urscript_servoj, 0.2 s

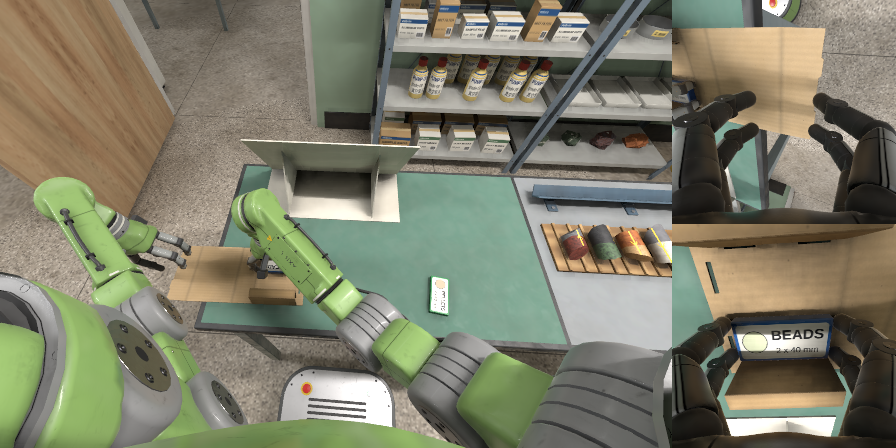R joints -49 23 14 68 131 134 90, 408 183 880, 0 0 -100, 0 100 0, 98, tips 18 -58 147, 18 55 147, -18 56 147, -18 -58 147. L joints 47 -13 81 30 73 -147 -73, 379 439 930, 0 -33 -94, -2 94 -33, 54, tips 18 35 146, 18 -35 146, -18 -35 146, -18 35 146. Torso joints 766. Base. Head 4 58. Camera 101 8 1598, 53 4 -85, 7 -100 0
servoj([-0.8596, 0.4001, 0.2511, 1.1908, 2.2786, 2.3308, 1.5658]) # right
rq_move(58) # right
set_thumb([0.018, -0.058, 0.147]) # right
set_index([0.018, 0.055, 0.147]) # right
set_middle([-0.018, 0.056, 0.147]) # right
set_ring([-0.018, -0.058, 0.147]) # right
servoj([0.8247, -0.2242, 1.4200, 0.5212, 1.2813, -2.5671, -1.2716]) # left
rq_move(146) # left
set_thumb([0.018, 0.035, 0.146]) # left
set_index([0.018, -0.035, 0.146]) # left
set_middle([-0.018, -0.035, 0.146]) # left
set_ring([-0.018, 0.035, 0.146]) # left
set_torso([0.766])
set_base([0.000, 0.000, 0.0000])
set_head([0.0710, 1.0136])

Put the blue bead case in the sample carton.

rq_move(38) # right
set_thumb([0.018, -0.063, 0.147]) # right
set_index([0.018, 0.061, 0.147]) # right
set_middle([-0.018, 0.061, 0.147]) # right
set_ring([-0.018, -0.062, 0.147]) # right
rq_move(145) # left
set_middle([-0.018, -0.034, 0.146]) # left
set_base([0.000, 0.000, -0.0001])
